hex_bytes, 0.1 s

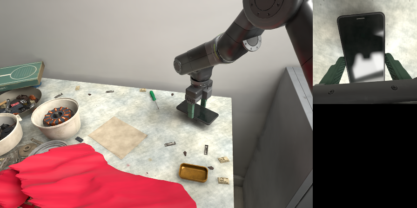R 135 561 654, 0 100 0, 68 0 73, 75. Camera 613, -3 63 78, 100 5 0

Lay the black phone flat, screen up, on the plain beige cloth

8117EA7DB8008008007A4
